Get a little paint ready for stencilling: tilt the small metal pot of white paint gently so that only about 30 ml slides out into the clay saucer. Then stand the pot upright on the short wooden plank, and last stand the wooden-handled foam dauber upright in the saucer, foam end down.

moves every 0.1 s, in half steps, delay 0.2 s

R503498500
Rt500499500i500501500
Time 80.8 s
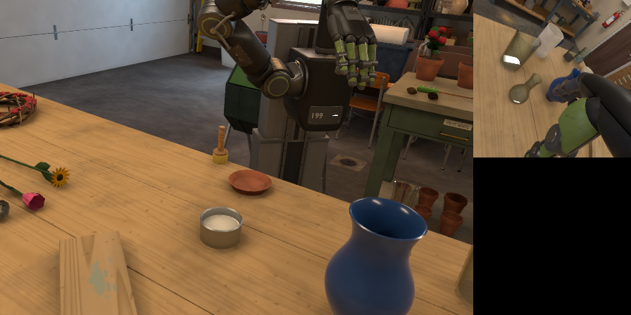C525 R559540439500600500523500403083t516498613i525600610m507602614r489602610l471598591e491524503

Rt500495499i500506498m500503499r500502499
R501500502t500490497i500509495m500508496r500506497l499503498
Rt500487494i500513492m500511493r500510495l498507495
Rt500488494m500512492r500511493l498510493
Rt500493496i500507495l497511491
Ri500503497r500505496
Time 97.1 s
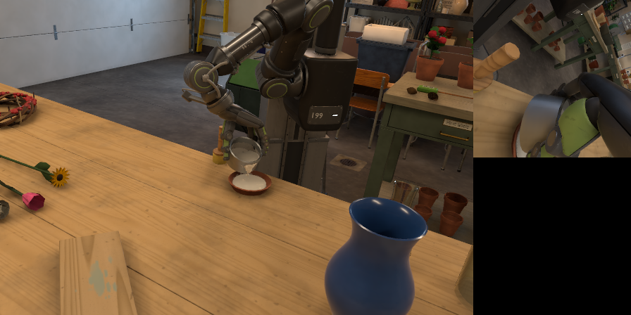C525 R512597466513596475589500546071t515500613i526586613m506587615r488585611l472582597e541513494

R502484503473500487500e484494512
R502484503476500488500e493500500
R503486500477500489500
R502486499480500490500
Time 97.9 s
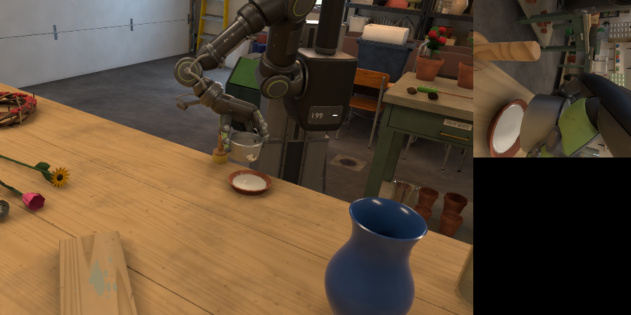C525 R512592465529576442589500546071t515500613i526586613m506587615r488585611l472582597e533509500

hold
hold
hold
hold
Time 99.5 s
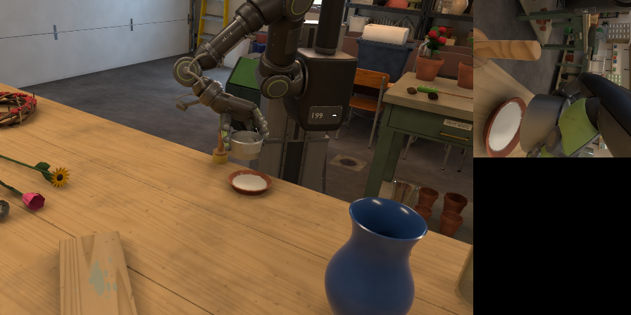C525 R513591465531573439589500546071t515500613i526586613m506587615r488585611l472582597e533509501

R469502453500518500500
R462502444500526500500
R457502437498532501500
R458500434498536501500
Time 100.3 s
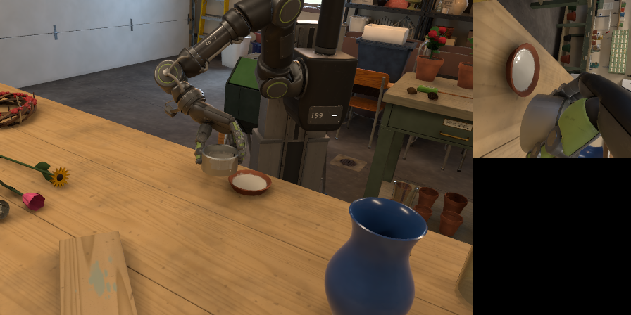C525 R498592444510573433599500514070t515500613i526586613m506587615r488585611l472582597e525513493

R465500444500536500500
R466500446498536501500
R467500447498536501500
R466500446498538501500
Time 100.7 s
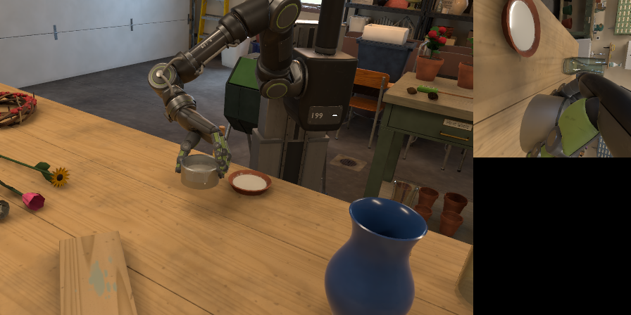C525 R490593433494573432600500491070t515500613i526586613m506587615r488585611l472582597e524516490

R466500446498538501500
R465500444498538501500
R465500444498536501500
R466500443498536501500
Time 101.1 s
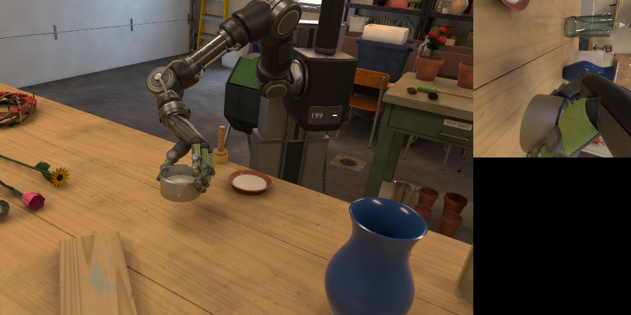C525 R481594421476574437594500465070t515500613i526586613m506587615r488585611l472582597e524519487

R463498443498536501500
R462498441498538501500
R461500439498536501500
R457500437498536501500
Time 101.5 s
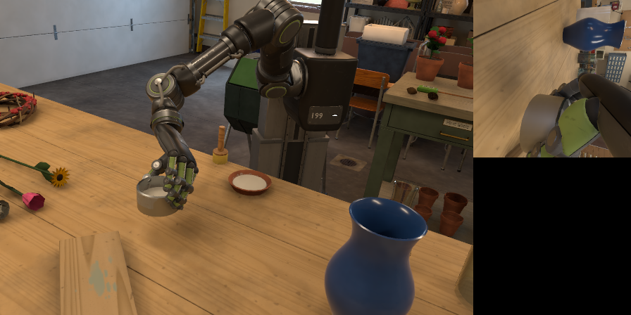C525 R473595409460573445581500441070t515500613i526586613m506587615r488585611l472582597e525523482

R455500434498536501500
R452502431500536503500
R453502428500534503500
R459510436498528501500
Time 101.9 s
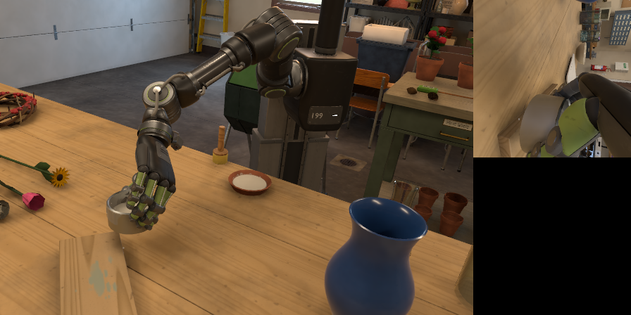C525 R462596394446574459560500420070t515500613i526586613m506587615r488585611l472582597e524531476

R465518449498522501500
R478524469
R492522486497504502500
R499516496
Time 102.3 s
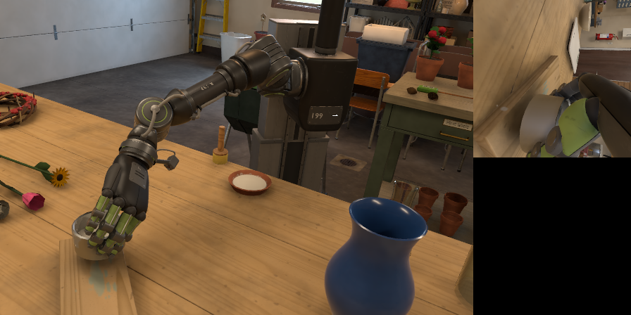C525 R452599380439574472542501409070t515500613i526586613m506587615r488585611l472582597e519545469

R503510500
hold
hold
hold
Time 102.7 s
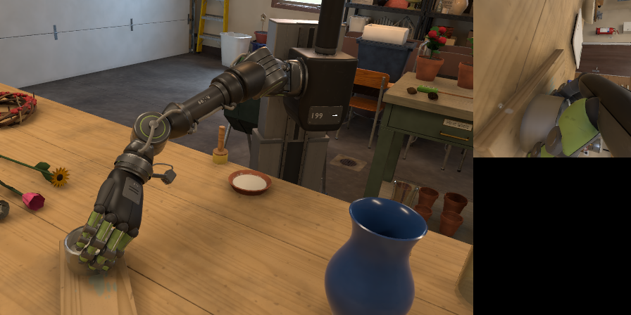C525 R451604378438573472540500408070t514500613i526586613m506587615r488585611l472582597e517549468

hold
hold
hold
hold
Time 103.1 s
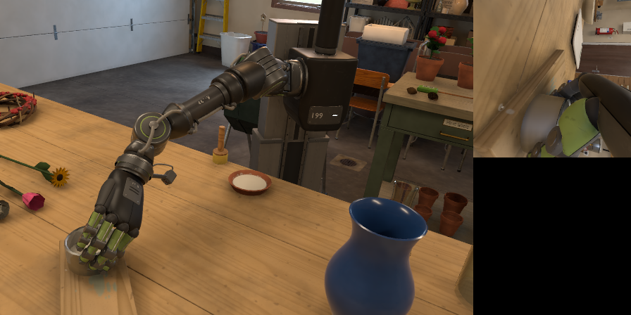C525 R451604378438573472540500408070t514500613i525586613m506587615r488585611l472582597e517549468

hold
hold
hold
R501496502
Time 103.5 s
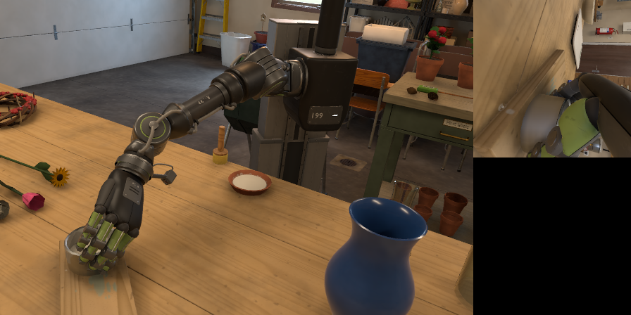C525 R451604378438573472540500408070t514500613i525586613m506587615r488585611l472582597e517549468

hold
hold
hold
hold
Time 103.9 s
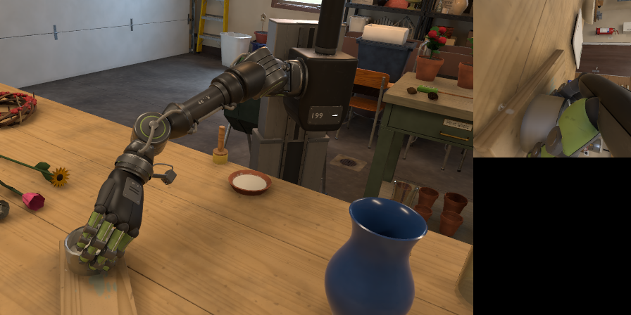C525 R451604378438573472540500408070t514500613i525586613m506587615r488585611l472582597e517549468

hold
hold
hold
Rt504538497i499483500l500499501
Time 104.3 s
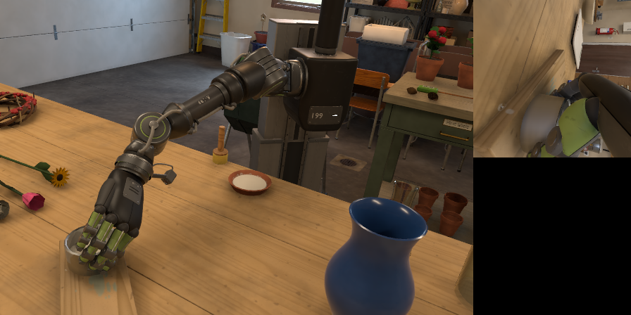C525 R451604378438573472540500408070t514500613i525586613m506587615r488585611l472582597e517549468

Rt502519501i499492501m500496500r500498500l500501500
Rt499500500i500501500m500501500r500501500l500501500
Rt500499500
Rt500499500i500502500m500502500r500502500l500502499
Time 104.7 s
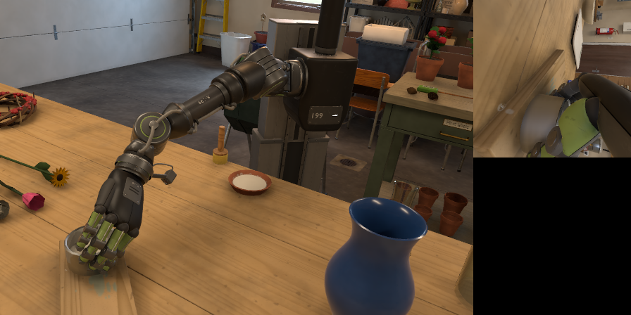C525 R451604378438573472540500408071t514500613i526586613m506587615r488585611l472582597e517549468

Rt500499500i500502500m500502500r500503500l500503499
Rt500498499i500504499m500503500r500504500
Rt501492495i500513496m500514499r500513499l499512495
Rt501488494i499515494m500518496r500518496l498517492
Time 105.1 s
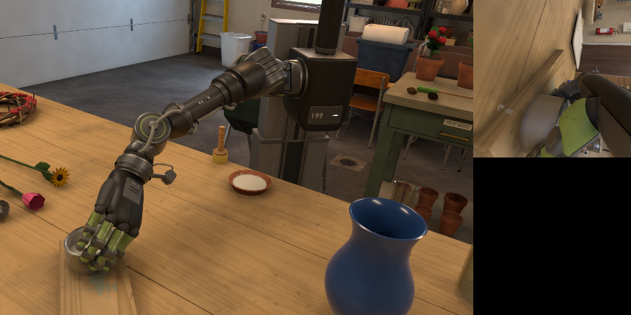C525 R451604378438573472540500408076t514497613i526588613m506590615r488587611l472583597e517549468

R502498503t501492496i499515494l498517491
Rt501498499r500509496l498510494
Rt501503501i500504498l499505497
Rt501504502l499503498
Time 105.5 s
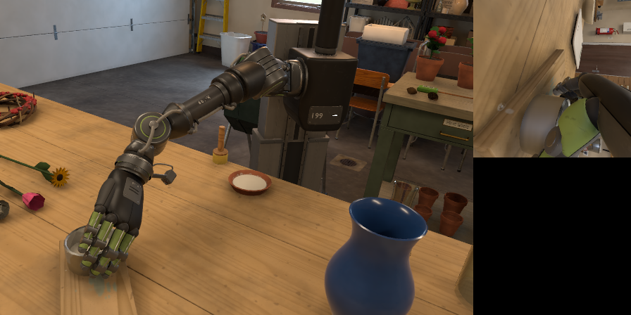C525 R451604378437573472540500408083t515489608i525600609m506604613r488602609l471595592e517549468

Rt501504502
Rr501500500
R506492505t500501501
R516484508
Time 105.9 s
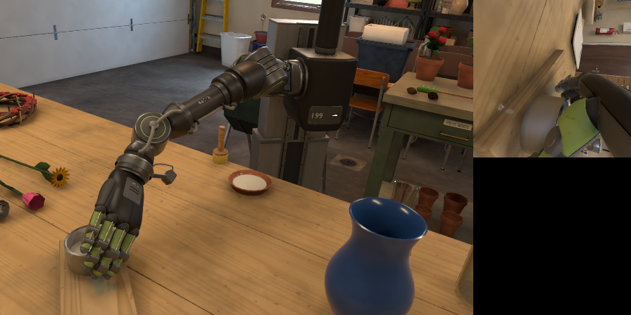C525 R451604378438573472540500408083t516490609i525606606m506608611r488608607l469602588e517549468

R531468515
R542450521
R553440536503496498500
R559436551508490494500
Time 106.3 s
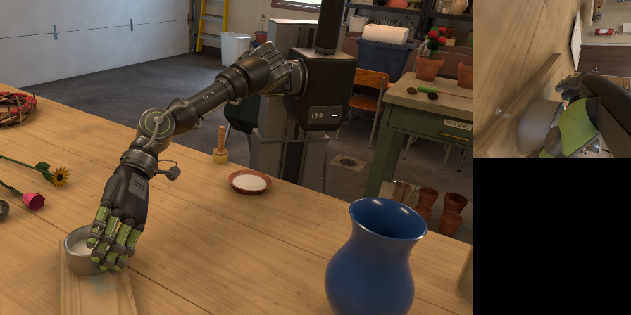C525 R454601379438573472540500408083t516492610i525606606m506608611r489608607l469604587e521545468

R557444572511484492500
R550458590515482489500
R542474603518478487500
R534486609519474486500
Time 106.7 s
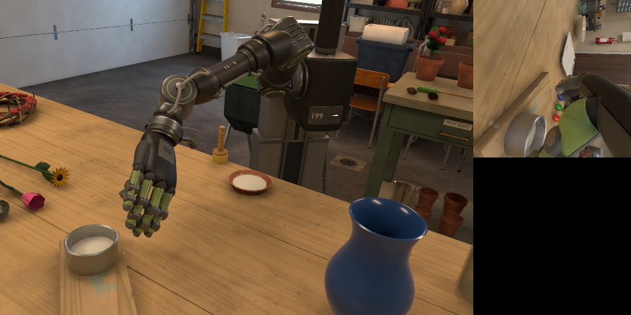C525 R465589389442576471546502411083t516492610i525606606m506608611r489608607l469604587e532531474

R531492608520472483500
R533492610522470482500
R533492610523470484500
R532492605523470484500
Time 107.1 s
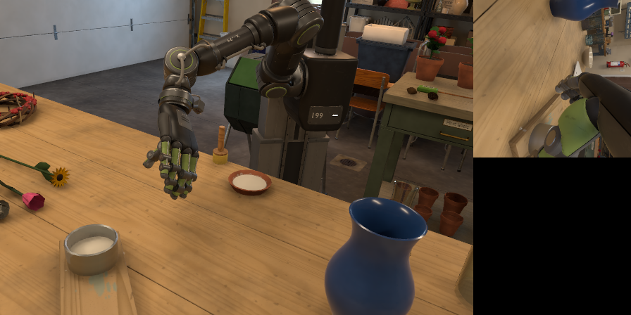C525 R474585410454584471562507422083t516492610i525606606m506608611r489608607l469604587e536521484

R532494603523470484500e489478530
R531494604523470484500
R531494604523470484500
R531492604523470484500
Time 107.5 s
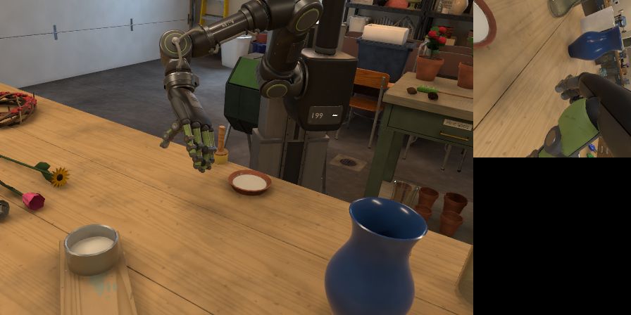C525 R481584433470592476578509439083t516492610i525606606m506608611r489608607l469604587e536515491

R529492605523470484500
R530494607523472484500e504494509
R532494605521474485500e512500503
R533494604519476486500
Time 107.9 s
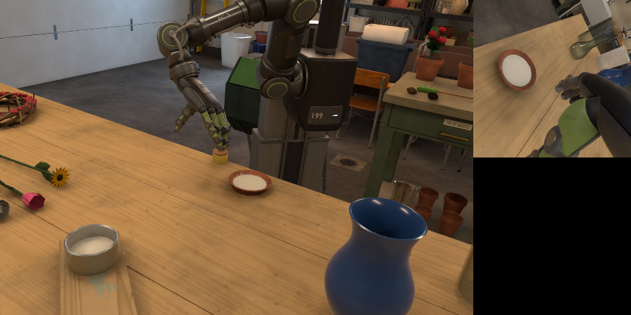C525 R487583455485598485591508459083t516492610i525606606m506608611r489608607l469604587e535512496

R531494594516480488500
R525496583513484491500
R517496562510488493500
R513498542508492494500
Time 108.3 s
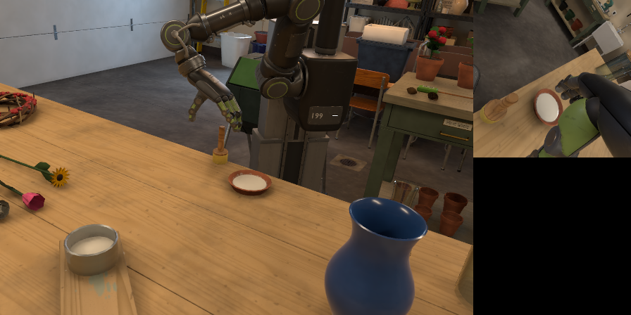C525 R493582474495600494596503474083t516492610i525606606m506608611r489608607l469604587e539511499

R509498523
hold
hold
R503500500
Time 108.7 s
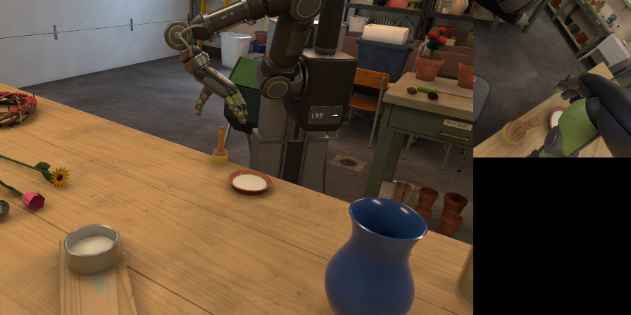C525 R497582486500600499598500481083t516492610i525606606m506608611r489608607l469604587e540510501

Rt500501500i500501499m500499500l501498501
R503506500t500507503i500496503m500494503r500494503l502491506
R501514502t500512503i500491505m500488503r500489505l502488507
R501526502i500490505m500489503r500489504l502491505e495506484
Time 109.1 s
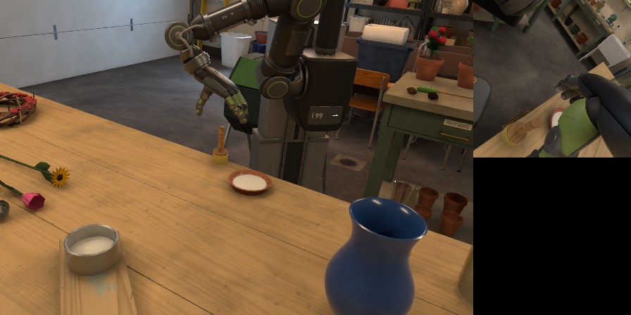C525 R497582486500600500598500481083t516492610i525606606m506608611r489608607l469603587e540510501

R503534500501498502500t500508501i500488504m500490501r500490502l501494503e497514468
R503534500i500490502m500490500r500491501l501496502
R503528500t500502500i500489502m500488500r500489500l500496502
R501522502t500502500i500491502m500489500r500490500l500492503
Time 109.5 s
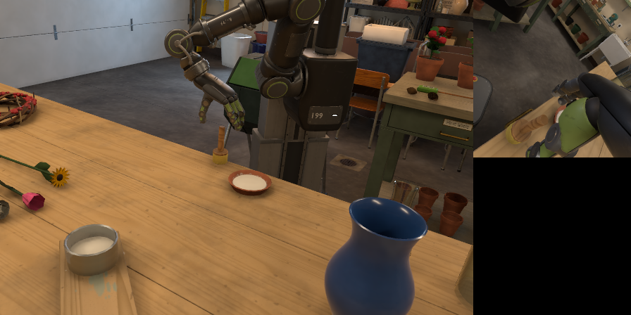C525 R497587486500600500598500482077t516503613i525597611m506596614r489596611l471592594e539511498

R502518503t500506500i500502500m500495500r500496500l500496501
R501512502t500511500i500503500m500497500r500497500l500496501
Rt500511500i500498500
Rt500504500i500496501l500501500
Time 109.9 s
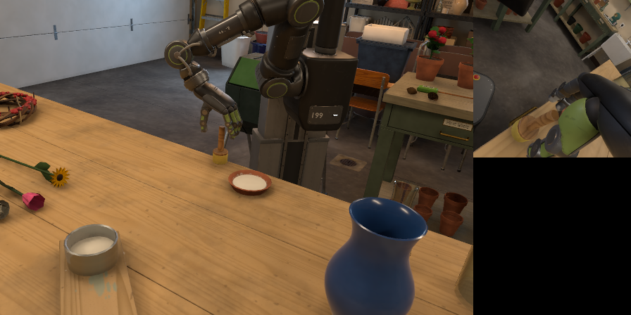C525 R497592486500600501598500482062t516507614i525587613m506584614r489585611l472585597e538512495

Rt500504500
hold
R503498500i500497500l500498501
Rt500503500i500495501m500498500r500498500l500496501
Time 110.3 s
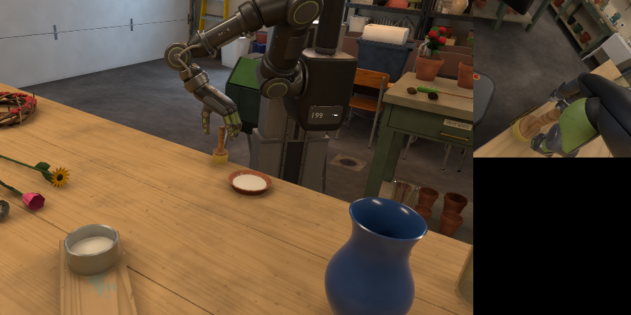C525 R497593486500600501598500482053t516515614i525586613m506583614r489583611l472585596e537512495

Rt500508500i500491501m500492500r500492500l501492502
Rt500512500m500488500r500488500l501490502
Rt500512500i500491500m500488500r500488500l500491502
Rt500511500i500490500m500488500r500487500l500489501
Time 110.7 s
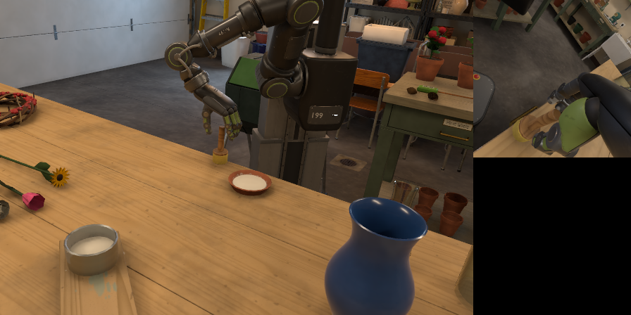C525 R497593486500600501598500482045t517520614i525581614m506580614r489581611l472581598e537512495

Rt500511500i500490500m500489500l500489501
Rt500505500i500491499m500495500r500494500l500496500
Rt500506500i500496500m500496500r500496500l500498500
Rt500503500i500499500m500499500l500497500
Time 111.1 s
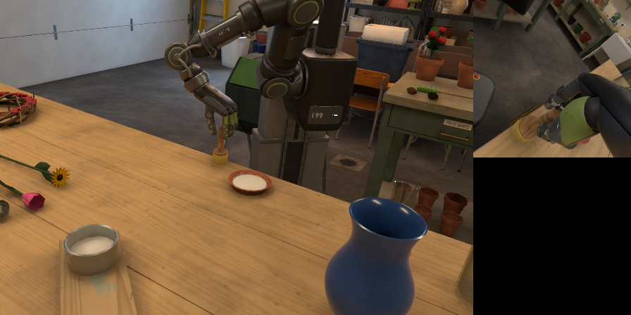C525 R497593486500600501598500482021t516532614i525571614m506567614r489567612l472570599e537512495

Rt500507498i500499500m500498499
Rt501510497i500496500m500497499r500495500l500494500
Rt500507497i500497499
Rt500505498l500496500
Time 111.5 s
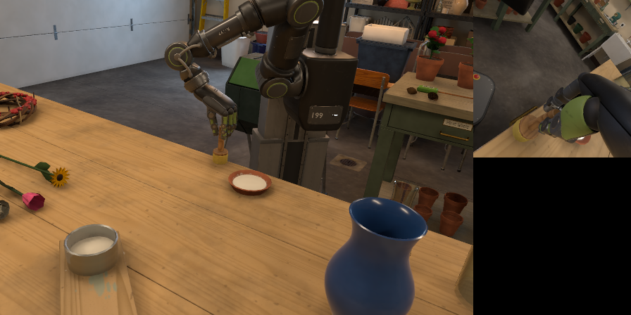C525 R497593486500600501598500482010t516538614i525565613m506563615r489562612l472564600e537512495

Rt501506498i499497500m500496499
Rt501509497i499495499
Rt502512496i499494499m500495498
R503488500t502511496
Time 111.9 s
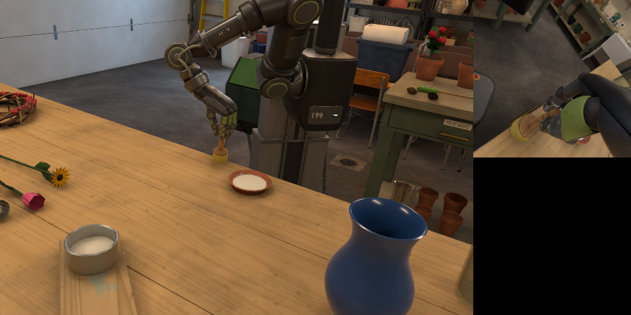C525 R497593486500600501598500482008t516539613i525564613m506563615r489558612l472560599e537512495

R502472499t502509497i499496499m500496498
R509456489t501507498i500497499m500497499
R518446477500498500500t501506498i500498499m500498499
R534454451500494500500t501505499i500501500m500499500
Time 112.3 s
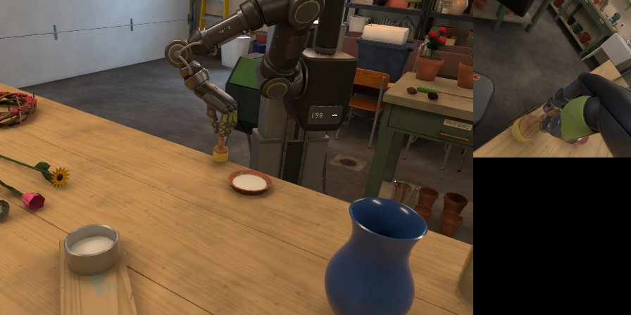C525 R497590486500600500598500482007t516539613i525563613m506562614r489557612l472559599e538512496

R548472426500490500500
R555490413500486500500t501505499
R557500412499486498500t502504499e514506499
R550504422499488498500i500502501e494494509
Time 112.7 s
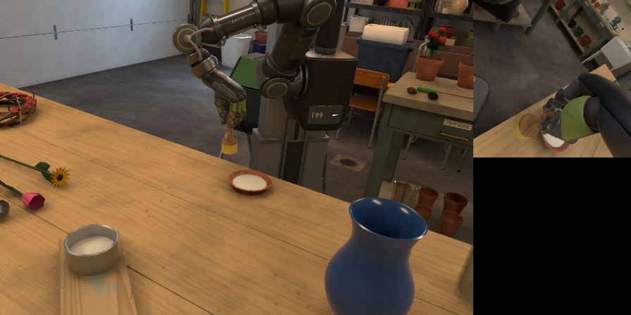C525 R503581477499600501599501486008t516537614i525562613m506562614r489557612l472559599e546513497

R542502435497492500500t501503499e489492508
R530500453497496500500
R523502466499498498500i500499500
R513502481499498498500t500506498i500497499m500498499
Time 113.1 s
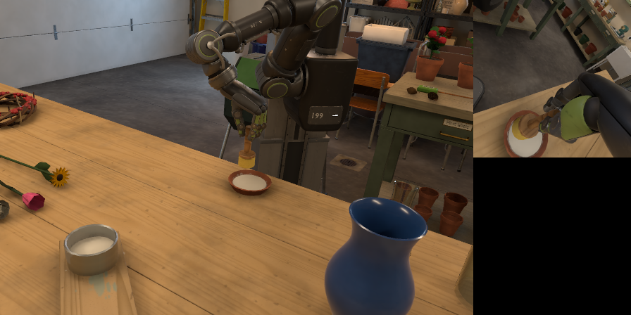C525 R512582461499600501600501495009t517538614i525564613m506562615r489557612l472559599e547513497

Rt500509497i500495499m500497499
Rt500508497i499496499
Rt501508497
Rt501506498i499497499
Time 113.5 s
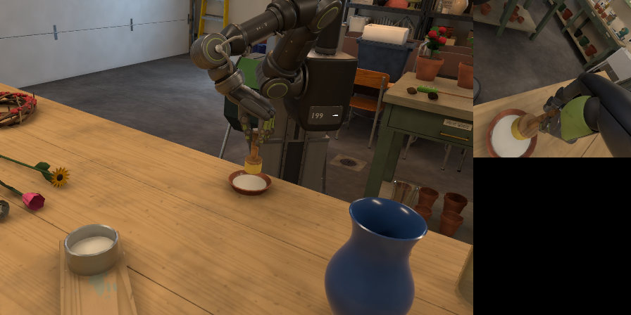C525 R516582455500600501600500497008t517539613i525564613m506562615r489557612l472559599e547514496

R501506502
R498516501t501508497m500496498
R497526500t501509497i500496499
R499532498t501510497i500495499m500495498
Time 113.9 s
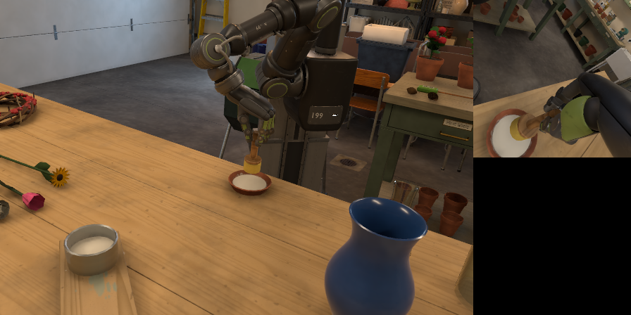C525 R516582455500600500600500497008t516539613i525564613m506562615r489557612l472559599e547514496

R500528500t501511496i500494499
R501520502
R501514502i499495499
R500512500t502508497i499496499
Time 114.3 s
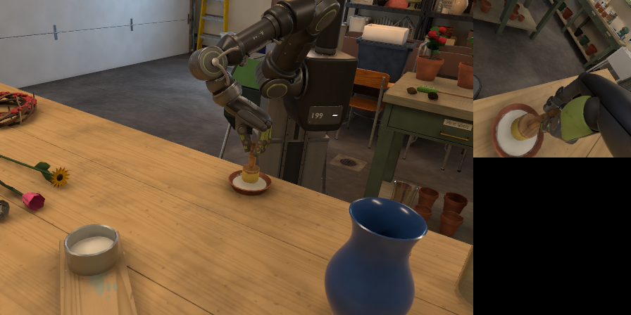C525 R515589455500600500600500497007t516539613i525564613m507562614r489557612l472559599e546515493

Rt502507498i499497499m499496498
Rt502506499
hold
Rt501509497m500497499
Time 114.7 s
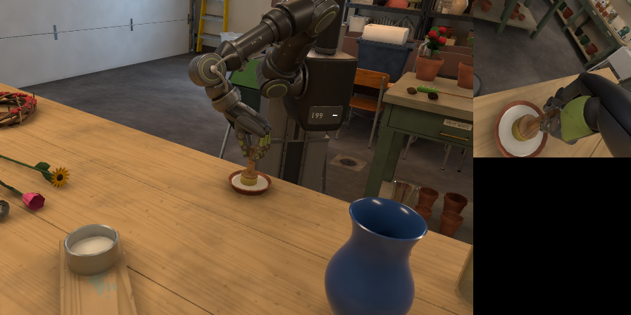C525 R515592454500600500600500497007t517539613i525564613m507562614r489557612l472559599e545516492

R503500500t501508498
Rt500503499i500499500m500499500
Rt500499500i500499500m500500499
Rt500498500i500501500m500501500r500501500l500501500
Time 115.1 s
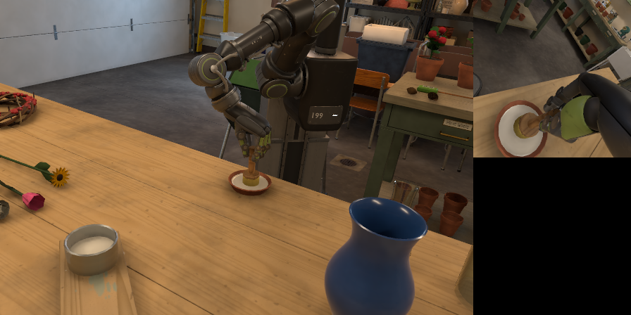C525 R515592454500600500600500497007t517539613i525564613m506562614r489557612l472559599e545516492

R501500502t500498500i500502500m500502500r500503500l500502500
Rt500497500i500503500m500503500r500504500l500504500
Rt500495500i500505501m500505500r500506500l500506500
Rt500488500i500512501m500510500r500512500l499515500
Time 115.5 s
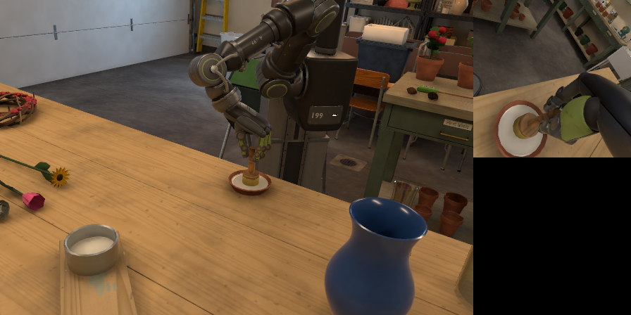C525 R515592454500600500600500497010t517537614i525565613m506563614r489558612l472559599e545516492

Rt500484499i500517500m500513500r500516500l499519499
Rt499482500i500519499m500514501r500520500l500518497
Ri500513499m500513501l501512497
Ri500507499m500509500r500510499
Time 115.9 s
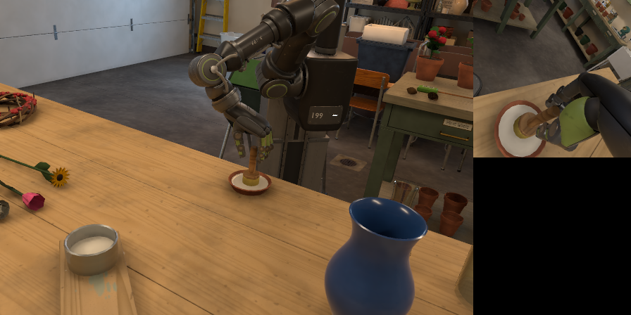C525 R515592454500600500600500497031t517527614i525576614m506572614r489570612l471574599e545516492

Ri500501500
Ri500498501
R501498502r500501500
R501490502
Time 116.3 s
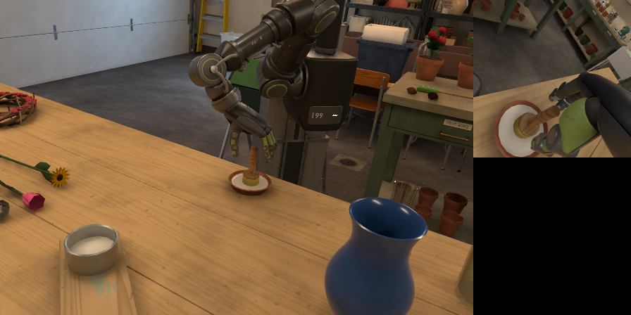C525 R515592454500600500600500497055t516515614i525588613m506585614r489585611l472584597e545516492

R501478502
R501462502
R502450503
R502440503
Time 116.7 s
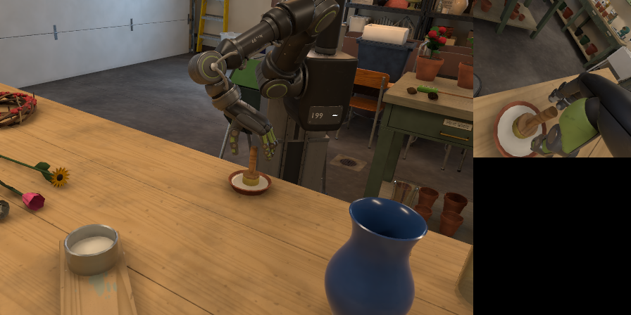C525 R515591454500600500600500497055t516514614i525585613m506586614r489586611l472585597e546516492

R501432502
R503436500
R503446500
R503460500
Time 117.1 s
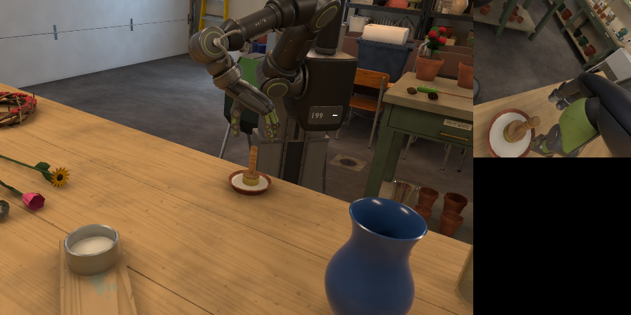C525 R515578455500600500600500497055t516514614i525585613m506586614r489586611l472585597e547513496

R501472502
R501484502
hold
hold
